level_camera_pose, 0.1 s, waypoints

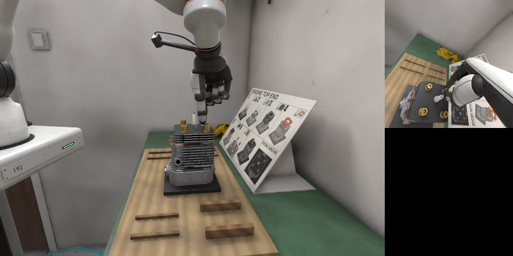R 33 137 600, -1 100 0, 22 0 98, 0, tips 21 52 176, 23 82 177, 9 63 90, -15 60 80, -31 59 73. Base. Camera 1144, 0 28 96, 100 1 0
R508534400499600500522500598000t500500500i500500500m500500500r500500500l500500500 B500500500

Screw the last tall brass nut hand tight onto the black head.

R508534400501600500522500598000t504516495i502486495r500502499l500501499
